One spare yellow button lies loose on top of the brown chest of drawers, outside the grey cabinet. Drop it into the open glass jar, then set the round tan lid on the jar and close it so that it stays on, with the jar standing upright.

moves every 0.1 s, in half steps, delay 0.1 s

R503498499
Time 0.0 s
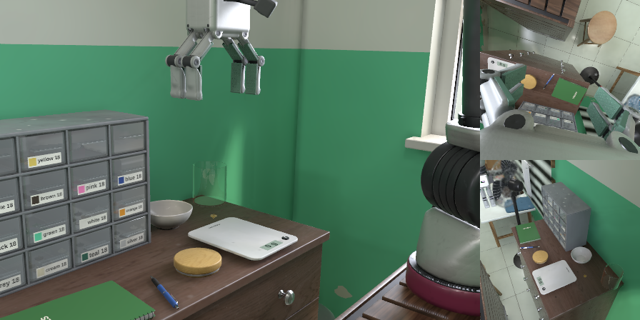C513 R492517432501600500435500424112

R501504512
R499516532
R497530560
R495540583500500500460
R493546598502500501460
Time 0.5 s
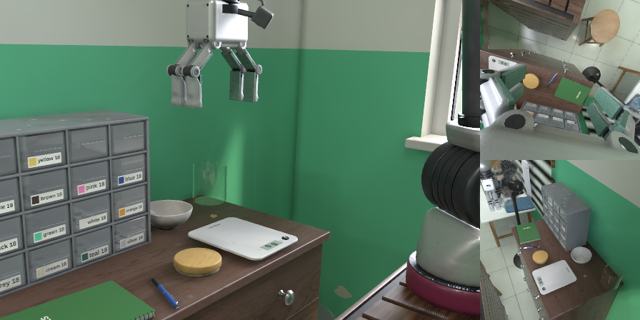C513 R491522443501600499435500424103

R494550602502500501460
R494552602502500501463
R495552603
R495550605
R494552607
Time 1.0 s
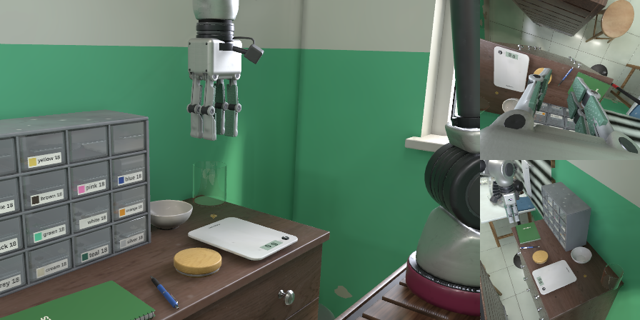C513 R489536469501600498435499424042

R494552607
R495552605
R495550605
R493550604
R493552604
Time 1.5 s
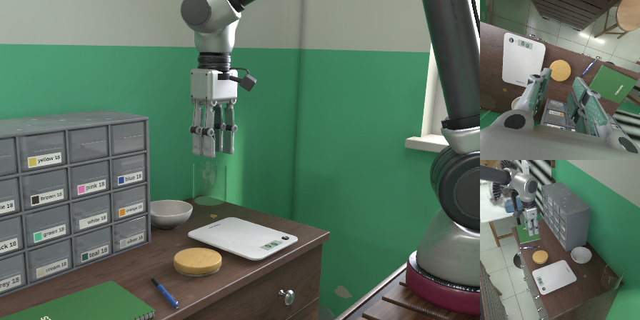C513 R487549495501600499435499424042

R493552604
R493552604
R493552604
R492552606
R494550607
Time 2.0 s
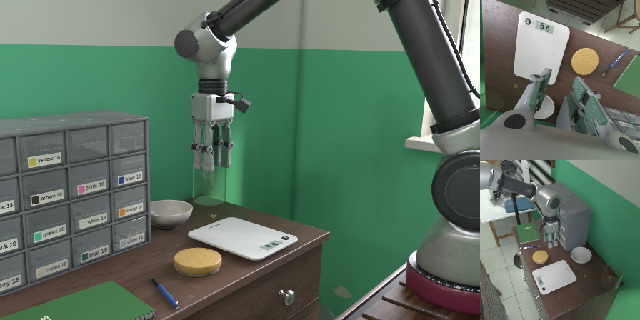C513 R485563521501600499435499424042

R492550606
R492552606
R490554605
R491556603
R493558600
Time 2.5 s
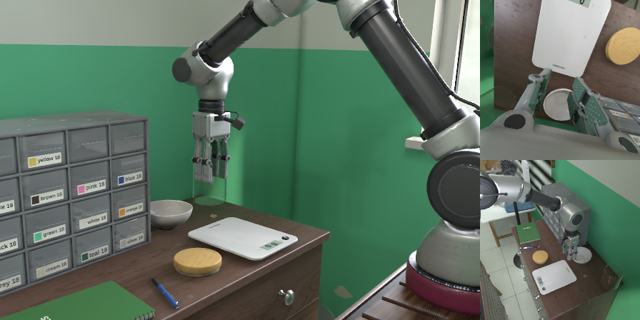C513 R483577548501600499435500424042

R493562600
R494566592
R494572581
R495566559
R495556535
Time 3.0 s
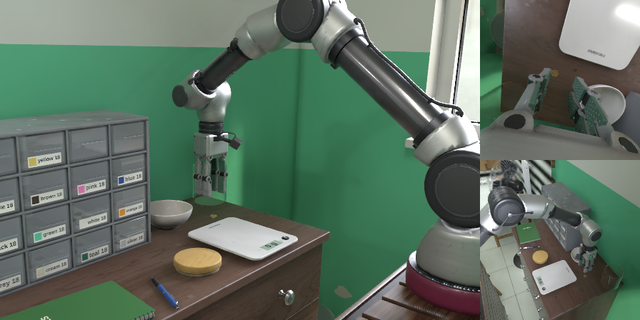C513 R482594569501600499435500424042

R498534514
hold
hold
hold
hold
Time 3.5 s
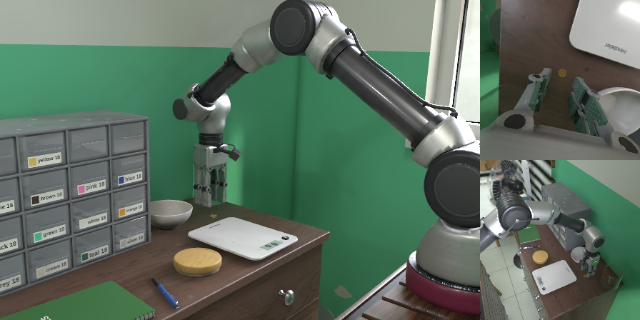C513 R481599571501600500435500424042

hold
hold
R500496496
R500494496
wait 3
R501510498
R501524498
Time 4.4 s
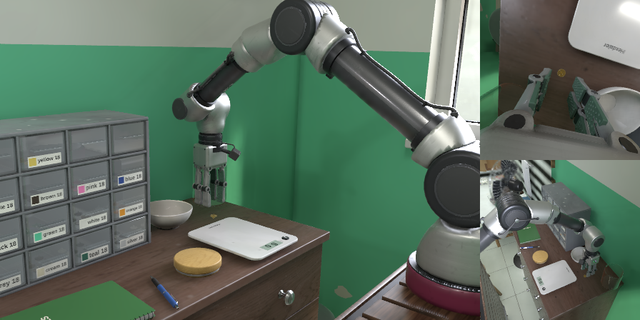C513 R481598571500600500435500424042

R503536499
R503532499
R503526499
R501520498
hold
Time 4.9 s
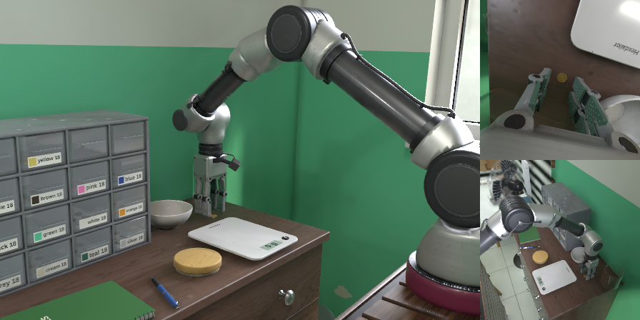C513 R482607571501600499435500424042

hold
R501496498
R501496498500500500468
hold
R501496498
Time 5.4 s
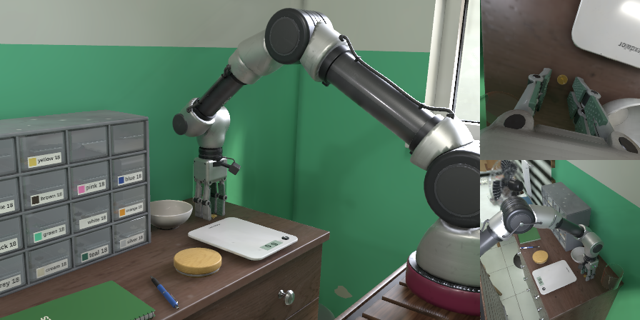C513 R481608571501600499435500424040

hold
hold
hold
R501490498
R501480498
R501464498
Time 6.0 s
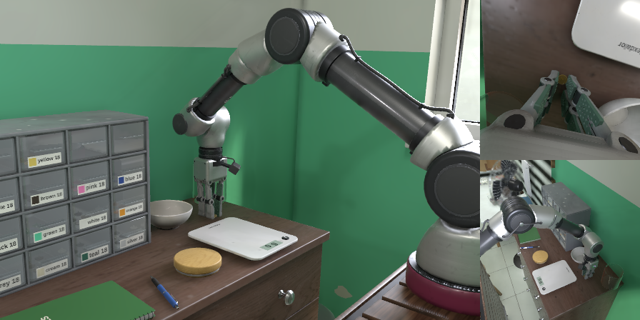C513 R482607571501600499435500424017

R501450498
R501442498
R501442498
R501458498
R501476498
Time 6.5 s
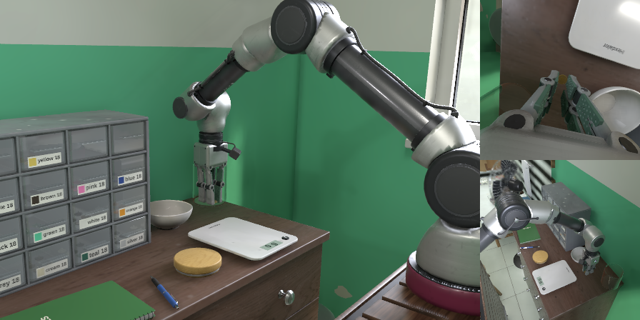C513 R482595571500600500435500424017

hold
hold
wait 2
R500478500502500501500
R501456503503500503500
R499428513503500503500
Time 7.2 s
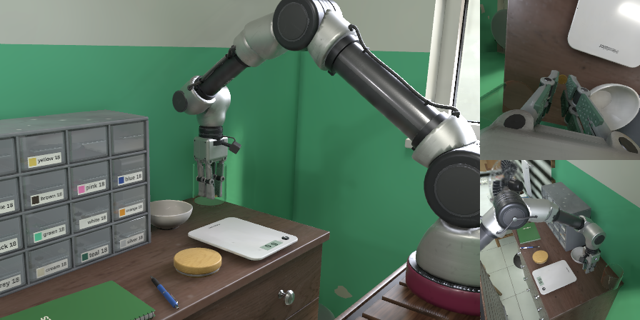C513 R481592571500600500435500424017

R497416525503500503500
R497418547503500503500
R497430566505500504500
R495452585505500504500
R492470595505500504500
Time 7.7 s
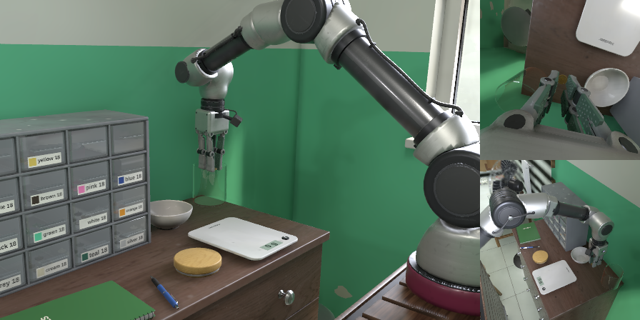C513 R481574582497600503435500424017

R492488595504500506500
R494498587
R496510564505500504500
R497516540
R499510517
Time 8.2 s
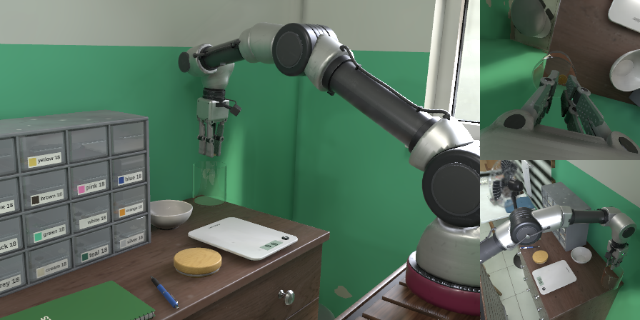C513 R479573602493600505436500424017

hold
R501498498
hold
hold
R501512498
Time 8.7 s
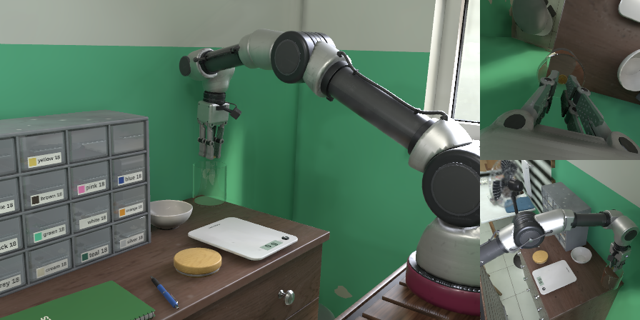C513 R479574604493600506435500424017

R501530498
R502548496
R502552496
R502544496
R501530498502500501515
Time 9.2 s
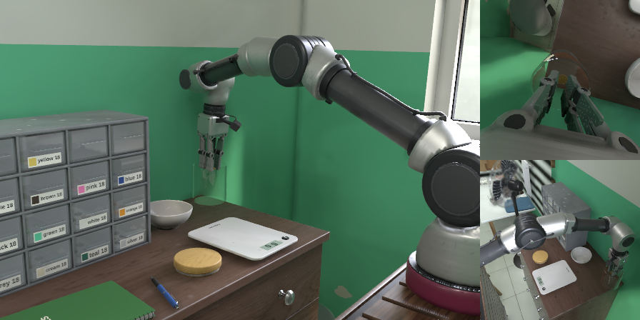C513 R479586604493600506435500424017

R501512498
hold
hold
R502496496
hold
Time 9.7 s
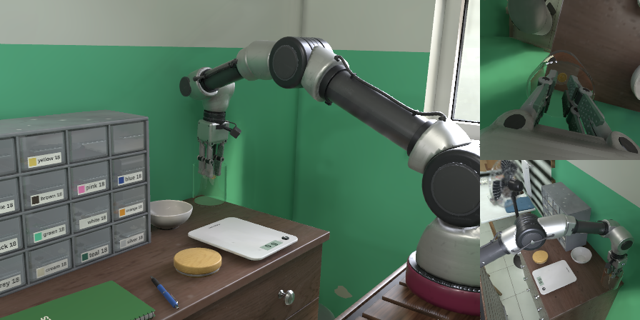C513 R479588604493600506435500424032

hold
hold
hold
hold
hold
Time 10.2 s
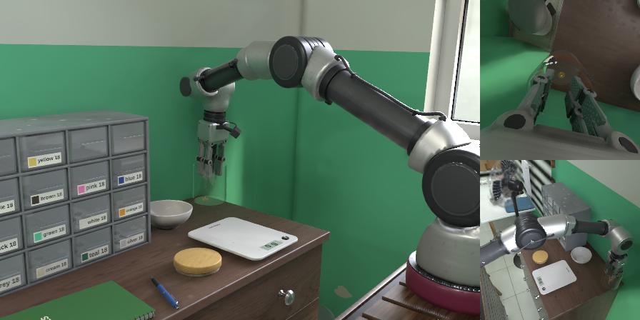C513 R479588604493600506435500424032

hold
R501472498
R500444496500500500540
R500416480500500500540
R500412456500500500540
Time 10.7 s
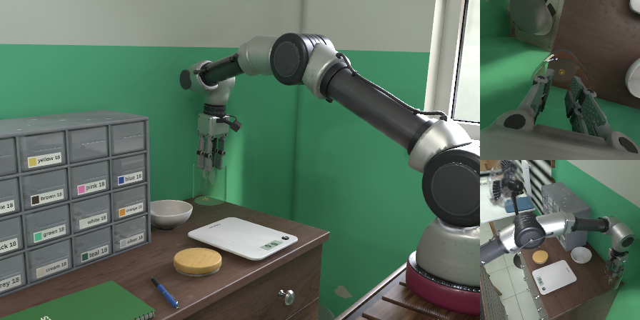C513 R479579603493600506435500424032

R500440421500500500540
R502478393500500500540
R502508378498500499540
R502514378500500500540
R502518378
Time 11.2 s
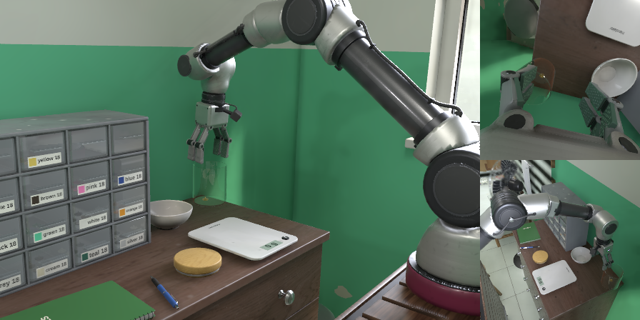C513 R479574579492599507435500424110

R503518376
R503516376
R500516377
R500518377
R502518378
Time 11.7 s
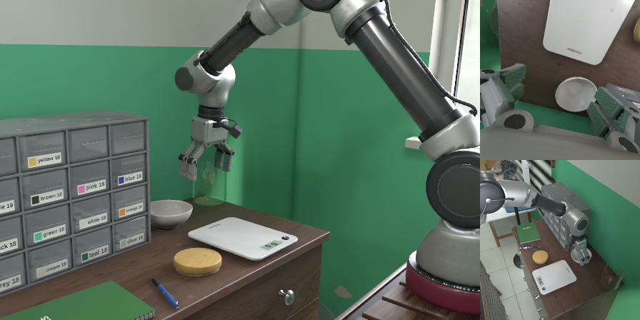C513 R479579548492599507435501424112

R501518380
R499518379
R499520379
R501518380
R502522383
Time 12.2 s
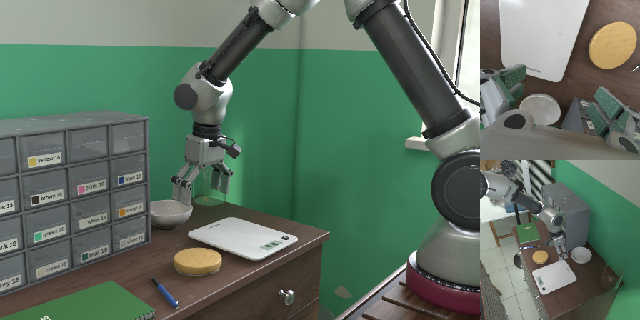C513 R479585518493599507435501424112

R503530385
R503542392
R503550405
R501550435
R500542465497500501500
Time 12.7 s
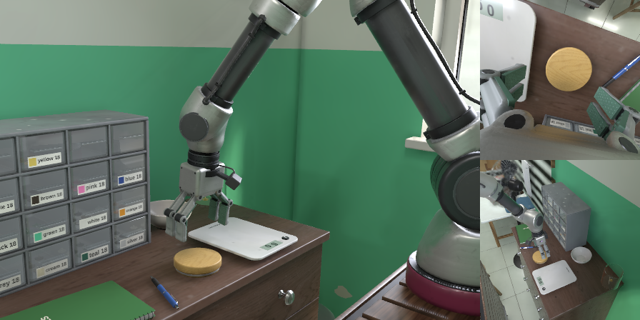C513 R480596494493599507435501424112

R501526487
hold
hold
hold
hold
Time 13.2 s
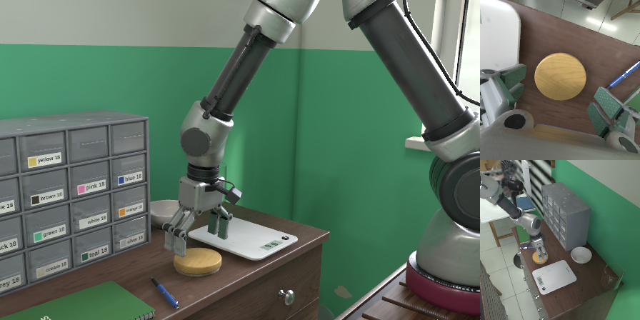C513 R479599492493600506435500424112

hold
R501498503
hold
hold
R503496499
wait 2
R503512499
R503524499
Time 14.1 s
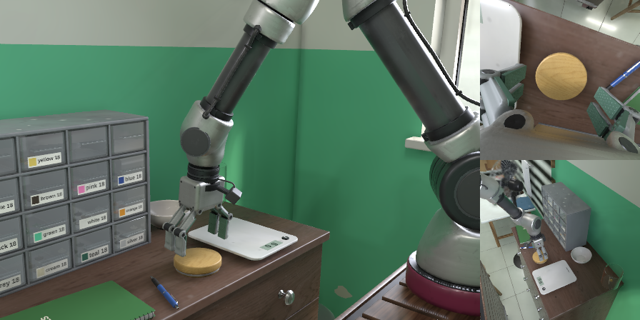C513 R480599493492600506435500424112

R503532497
R502530496
R502526495
R503520497
R503508499
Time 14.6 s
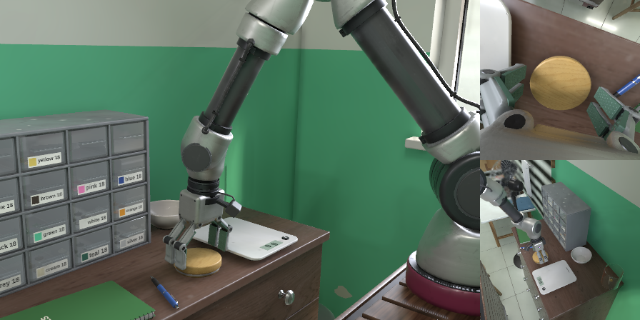C513 R480607492493600506435500424112

hold
hold
R501496498500500500468
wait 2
R503498499
hold
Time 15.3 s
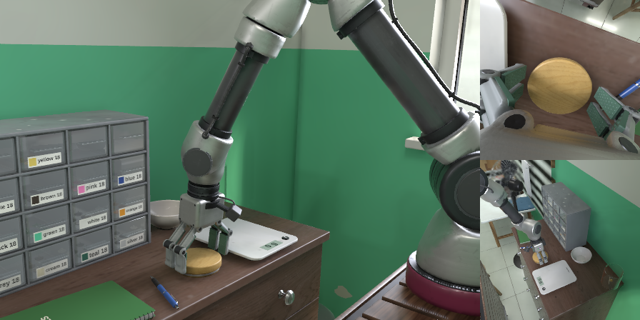C513 R480608492493600506435500424109

hold
hold
hold
R500492500
R500480500
R501464498
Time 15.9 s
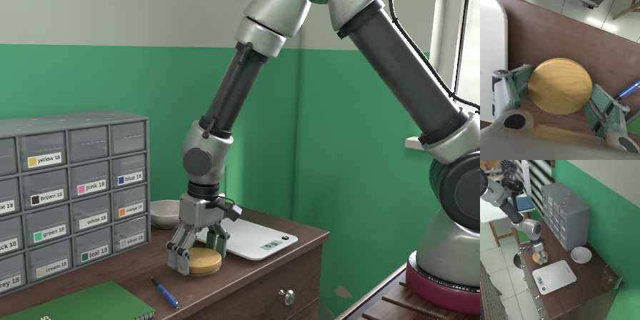C513 R480607492493600506435500424097

R503448499
R503442499
R503444499
R501458498
hold
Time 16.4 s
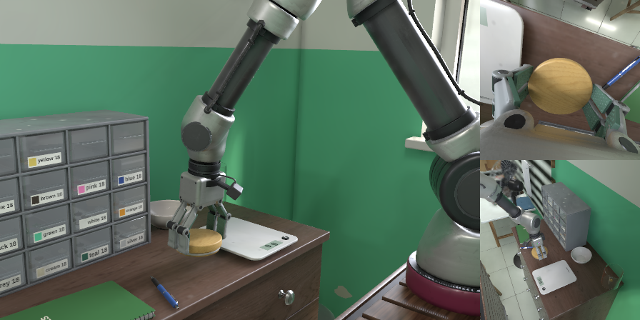C513 R480595492492600506435500424097

hold
hold
hold
R502480516
R503464538
R503454571
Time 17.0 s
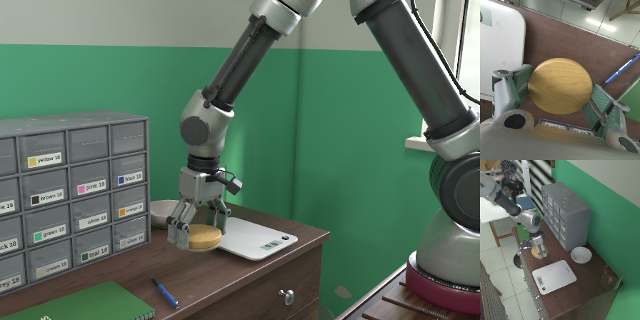C513 R480593494493600506435500424097

R502460593
R501466610
R500474616
R500476618
R500476618
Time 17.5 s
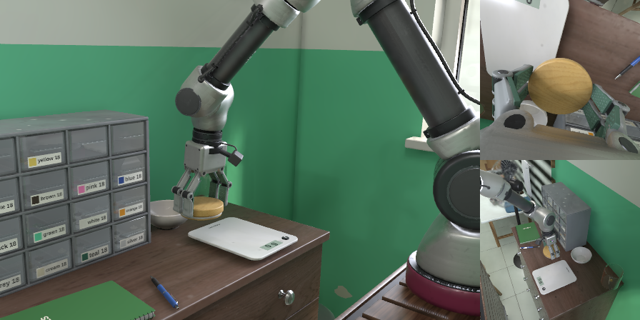C513 R480584519492600505436499424097

R500474616
R500474616
R500476616
R500476618
R499474620
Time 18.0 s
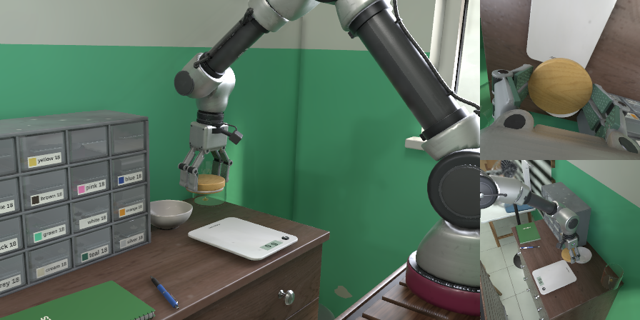C513 R480579549493600505435499424097

R500474618
R499474616
R499474616
R499476616
R500482616
